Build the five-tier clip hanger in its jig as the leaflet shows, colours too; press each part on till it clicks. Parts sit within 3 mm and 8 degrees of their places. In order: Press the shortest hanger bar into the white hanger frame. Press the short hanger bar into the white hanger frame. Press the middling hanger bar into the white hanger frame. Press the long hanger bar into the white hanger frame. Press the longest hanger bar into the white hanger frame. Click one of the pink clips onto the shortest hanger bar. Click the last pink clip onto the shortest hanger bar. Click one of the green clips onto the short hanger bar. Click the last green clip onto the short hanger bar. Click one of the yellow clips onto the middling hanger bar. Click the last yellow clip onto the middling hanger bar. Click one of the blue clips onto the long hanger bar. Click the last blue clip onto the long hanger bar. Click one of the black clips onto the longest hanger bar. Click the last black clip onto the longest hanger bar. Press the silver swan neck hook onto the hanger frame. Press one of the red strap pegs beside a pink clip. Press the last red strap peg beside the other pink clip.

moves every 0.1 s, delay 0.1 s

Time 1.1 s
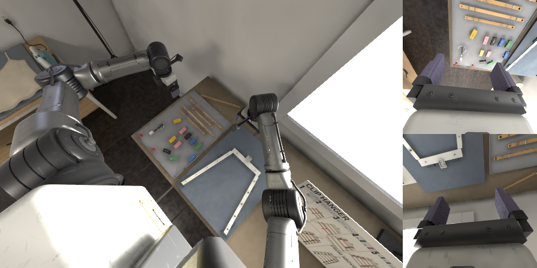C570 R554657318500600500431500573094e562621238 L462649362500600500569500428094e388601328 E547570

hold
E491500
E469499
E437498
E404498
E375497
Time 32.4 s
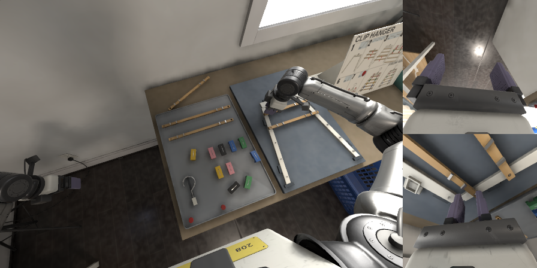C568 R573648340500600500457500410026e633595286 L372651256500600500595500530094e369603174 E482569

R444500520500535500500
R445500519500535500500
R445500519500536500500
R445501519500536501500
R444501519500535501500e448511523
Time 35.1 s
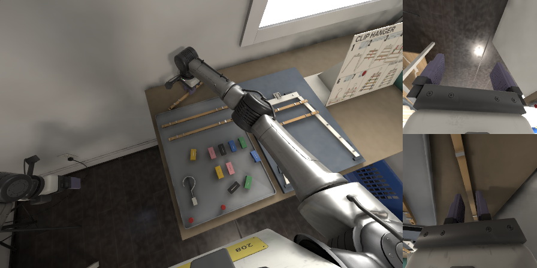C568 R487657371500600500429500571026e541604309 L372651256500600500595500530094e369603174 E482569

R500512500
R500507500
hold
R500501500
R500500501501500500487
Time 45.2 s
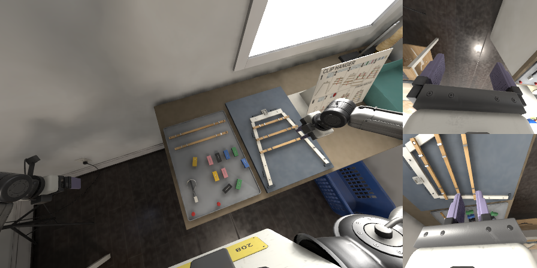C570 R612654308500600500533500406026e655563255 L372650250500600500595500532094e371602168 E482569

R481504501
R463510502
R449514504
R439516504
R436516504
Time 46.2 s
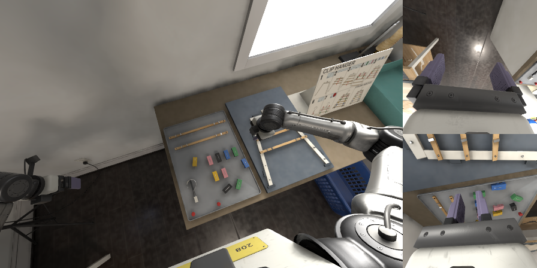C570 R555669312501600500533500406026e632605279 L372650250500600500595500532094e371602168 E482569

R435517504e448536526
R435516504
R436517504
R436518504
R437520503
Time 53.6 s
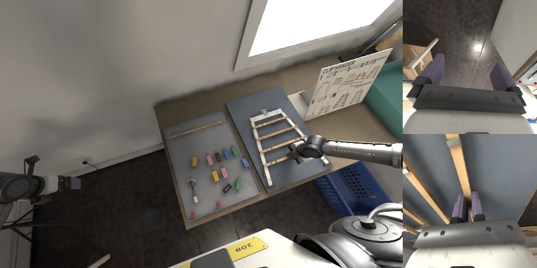C570 R619694292500600500533500406011e652581259 L372650250500600500595500532094e371602168 E482569

hold
R499504500
R499499500
R499498500
hold
R500498500
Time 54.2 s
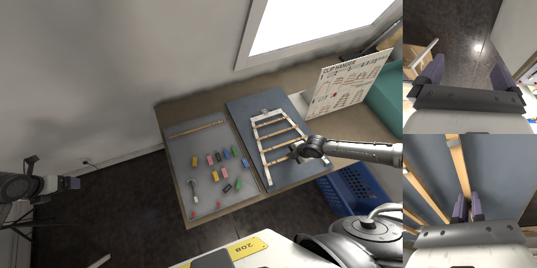C570 R619693292501600500533500406011e652581259 L372650250500600500595500532094e371602168 E482569

hold
hold
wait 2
R500500500501500500510
R500501500501500500515
hold
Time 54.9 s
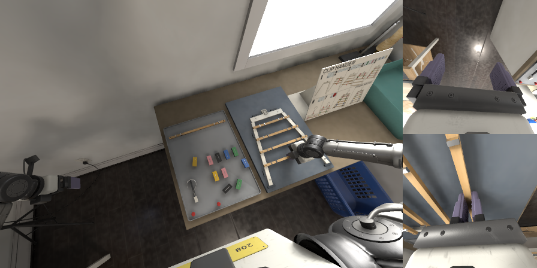C570 R619693292501600501533500406019e652581259 L372650250500600500595500532094e371602168 E482569

R500501500500500500500
hold
hold
hold
R500493500
R498486501
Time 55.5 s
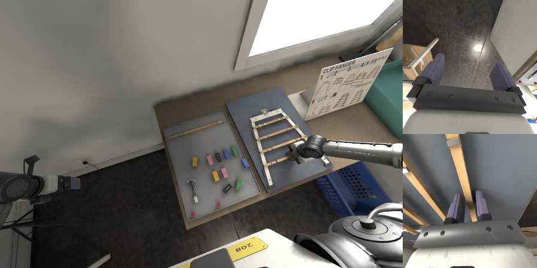C570 R619693292501600500533500406026e653580259 L372650250500600500595500532094e371602168 E482569

R491484504
R480487507
R464493511
R451497515
R442500519
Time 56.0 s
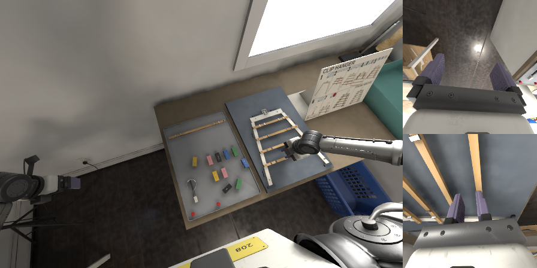C570 R605687296501600500533500406026e651584261 L372650250500600500595500532094e371602168 E482569

R438501520
R438501521e474540524
R438500521
R438500522
R437501520
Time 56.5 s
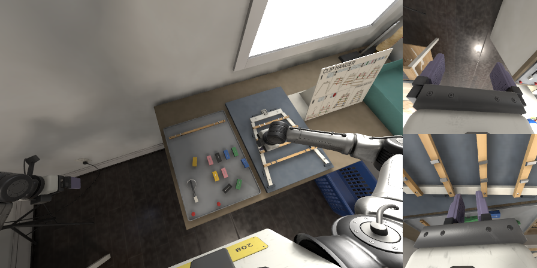C570 R573687307501600500533500406026e637605273 L372650250500600500595500532094e371602168 E482569

R437501520
R437501521
R438500521
R438500520
R438501520500500501500
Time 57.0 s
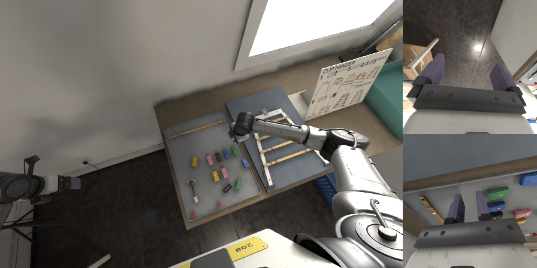C570 R537688318501600500533500406026e612620285 L372650250500600500595500532094e371602168 E482569

R438501520
R438500521
R439500520
R443501519
R449502517
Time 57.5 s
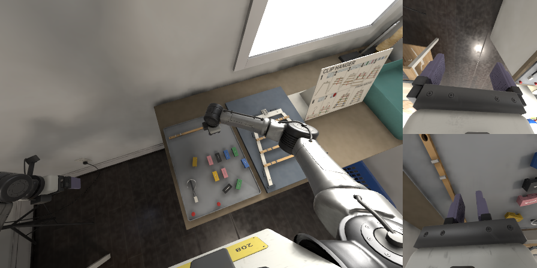C570 R508688328500600500533500406026e581626294 L372650250500600500595500532094e371602168 E482569

R461504513
R472506509
R487508504
R496508501
R501506500
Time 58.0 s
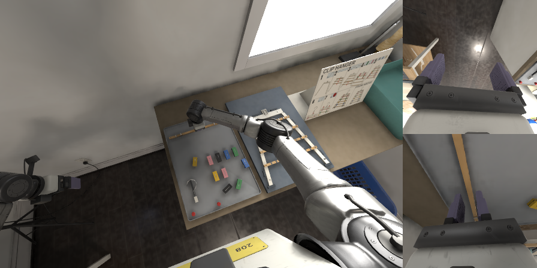C570 R496691332500600500533500406026e567627295 L372650250500600500595500532094e371602168 E482569

hold
hold
R500500500
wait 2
R500506501
R500511501
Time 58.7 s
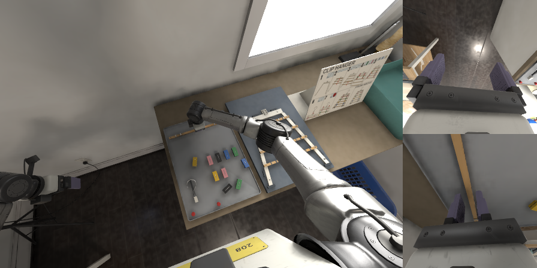C570 R496693332500600500533500406026e566627295 L372650250500600500595500532094e371602168 E482569

R499514500
R499514500500500500487
R500510500
R501506500
hold
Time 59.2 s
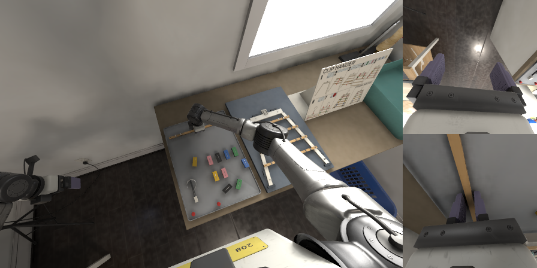C570 R496698332500600500533500406013e564629294 L372650250500600500595500532094e371602168 E482569

hold
R499500500500500500487
hold
R500500500
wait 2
R500492500e504495505
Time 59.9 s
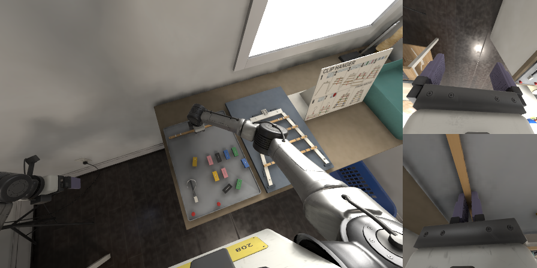C570 R496699332500600500533500406011e564629293 L372650250500600500595500532094e371602168 E482569

R501483499
R506476498
R513475495
R526480489
R539487483
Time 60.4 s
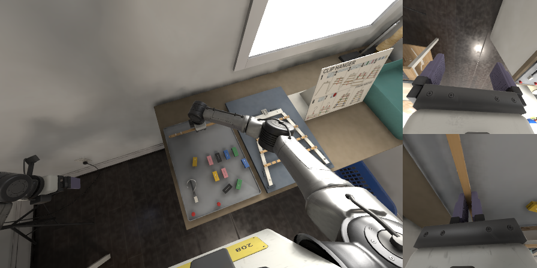C570 R499689330500600501533501406011e574626296 L372650250500600500595500532094e371602168 E482569

R551495477
R558499474
R561501473
R561501473
R561501473
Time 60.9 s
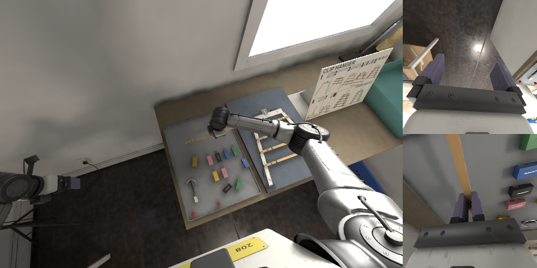C570 R527686318500600501533501406011e605623288 L372650250500600500595500532094e371602168 E482569

R560501473
R561500473
R561500472
R561500473
R561501473
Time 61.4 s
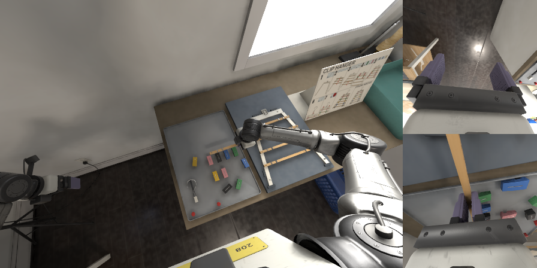C570 R559686304500600500533500406011e632610274 L372650250500600500595500532094e371602168 E482569

R560500473
R560500473
R561500473
R561500473
R560500473
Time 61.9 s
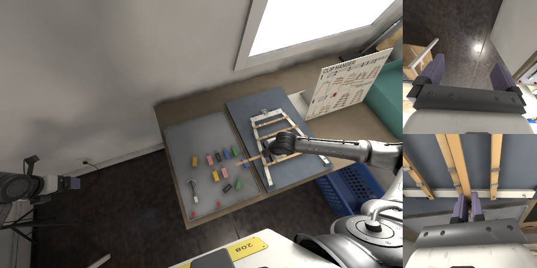C570 R590687290500600500533500406011e650588262 L372650250500600500595500532094e371602168 E482569

R559500473
R556501475
R551501478
R540503483
R527504487
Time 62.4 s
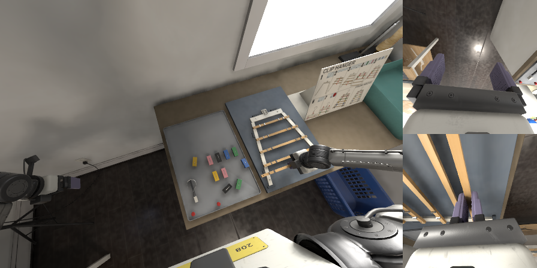C570 R621687277500600500533500406011e655570256 L372650250500600500595500532094e371602168 E482569

R514506493
R505507498
hold
R499503501
hold
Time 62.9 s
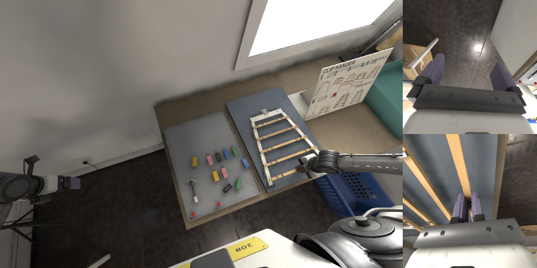C570 R624690275500600500533500406011e655570255 L372650250500600500595500532094e371602168 E482569

R500501500
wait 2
R500501500
R500502500
R500504500
R500505499
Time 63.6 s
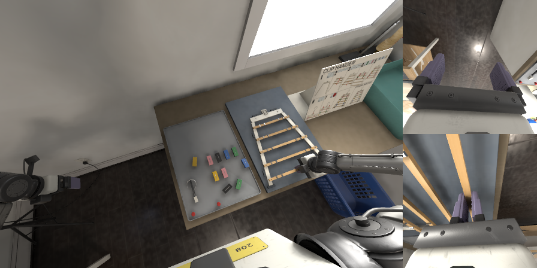C570 R624691275500600500533500406011e655571255 L372650250500600500595500532094e371602168 E482569

R500507500
R500507500
R500508500
R500509499
R500511499
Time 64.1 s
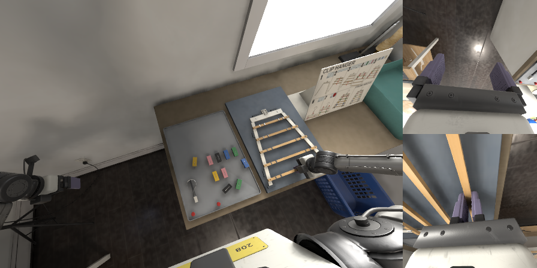C570 R624693275500600500533500406011e654573256 L372650250500600500595500532094e371602168 E482569

R500513499
hold
R500511499
hold
hold
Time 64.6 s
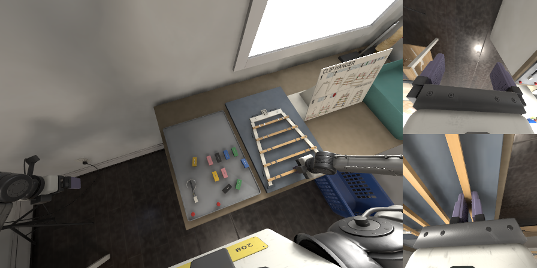C570 R624694275500600500533500406011e654575256 L372650250500600500595500532094e370602168 E482569

R499504499
R499500499
R499499499
R500498500
hold
hold
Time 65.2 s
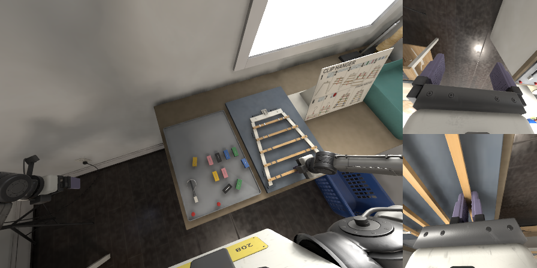C570 R624693275500600500533500406011e654574256 L372650250500600500595500532094e371602168 E482569

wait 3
R500500499500500500510
R500501499500500500515
hold
hold
R500501500
hold
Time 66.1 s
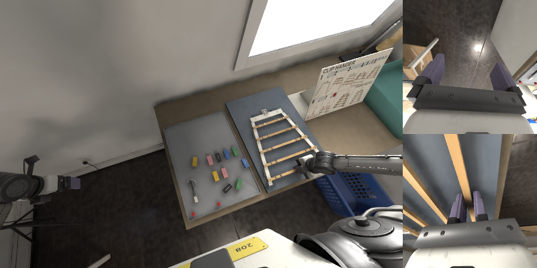C570 R624694275500600500533500406026e654574256 L372650250500600500595500532094e371602168 E482569

hold
hold
hold
R500493500
R498486500
R492484500
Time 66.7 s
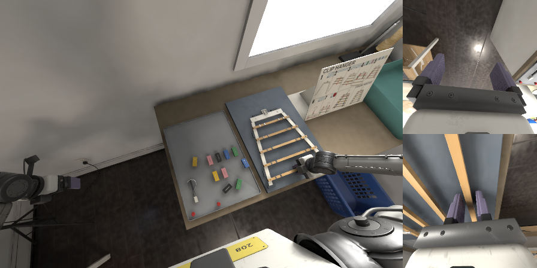C570 R624692275500600500533500406026e655572256 L372650250500600500595500532094e371602168 E482569

R483486499500500500534
R467491498
R454496498
R444500497
R440501497
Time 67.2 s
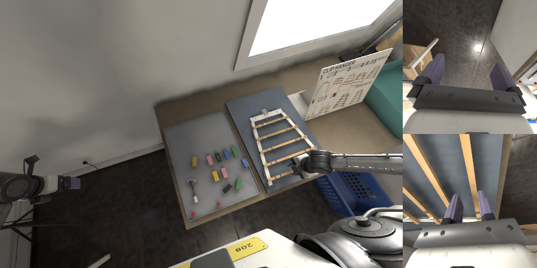C570 R609687275500600500533500406042e654577257 L372650250500600500595500532094e370602168 E482569

R438501497
R437501498e483546514
R437501497
R437501497
R437501496
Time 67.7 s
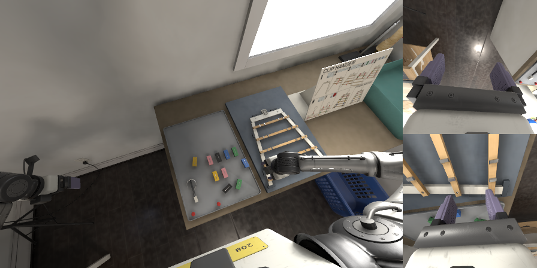C570 R574687273500600500533500406060e644601263 L372650250500600500595500532094e371602168 E482569

R437501497
R437501498
R439501497
R444502497
R452503497
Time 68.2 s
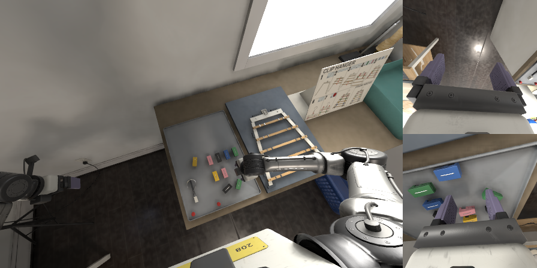C570 R545688271500600500533500406060e622626270 L372650250500600500595500532094e371602168 E482569

R465505498
R477507499
R489507500
R497507500
R500505500
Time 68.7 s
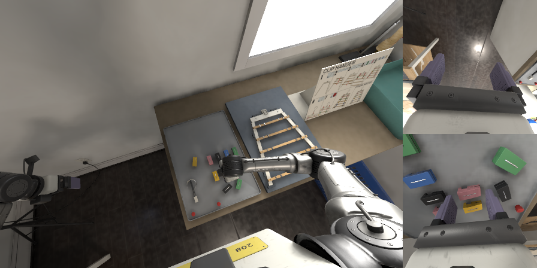C570 R531691270500600500533500406060e612634271 L372650250500600500595500532094e371602168 E482569

hold
R500501500
hold
R501500500500501500500
hold
R500500500
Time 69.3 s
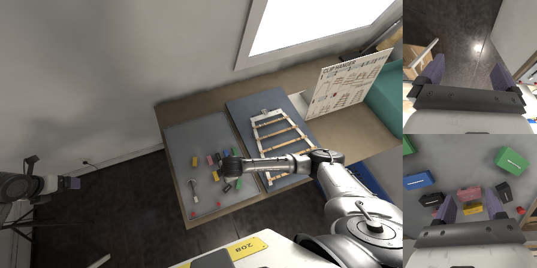C570 R531692270500600500532500405060e612634271 L372650250500600500595500532094e371602168 E482569

R500501500
R500505500
R501510500
R501512500
R500512500500499500488
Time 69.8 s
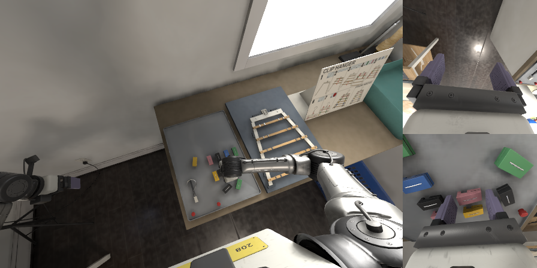C570 R531695270500600500532500405060e611634270 L372650250500600500595500532094e371602168 E482569

R500509500
R500505500
R500502500
hold
R500501500500500500490
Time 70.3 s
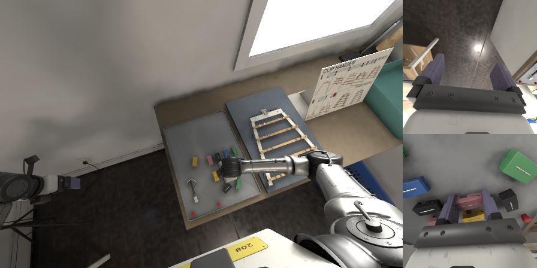C570 R531698270500600500533500406048e611635270 L372650250500600500595500532094e371602168 E482569

R500500500500500500490
R500500500500500500490
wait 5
R500492500
R501484500
R504477504
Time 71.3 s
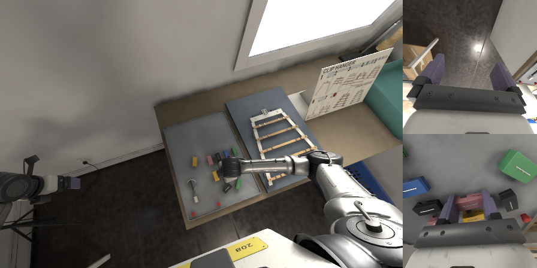C570 R531695270500600500533500406047e612634270 L372650250500600500595500532094e371602168 E482569

R509475510
R519479522
R528487532
R537494541
R542498546
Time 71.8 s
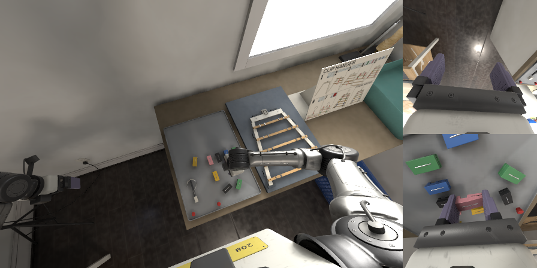C570 R540686281500600500533500406047e622623274 L372650250500600500595500532094e371602168 E482569

R544499549
R545499550
R544500550
R544500549501500500500
R544500549
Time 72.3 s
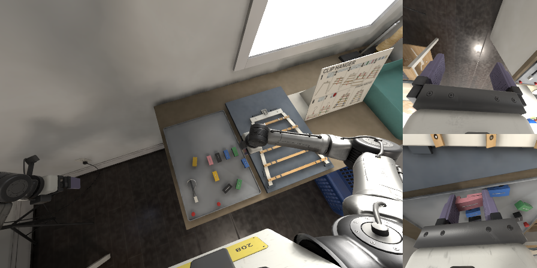C570 R563686306500600500533500406047e633609275 L372650250500600500595500532094e371602168 E482569

R544500549
R541500546
R537501541e500490507
R530502533
R522503523
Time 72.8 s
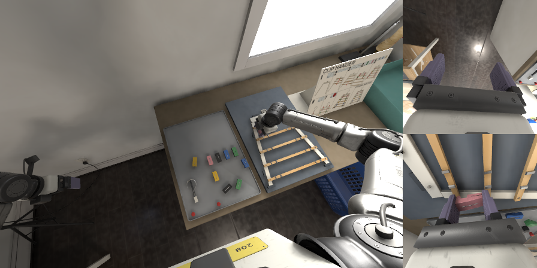C570 R585686331500600500533500406047e634603277 L372650250500600500595500532094e371602168 E482569

R511506512
R503507504
R500506501
R500503500
R500501500
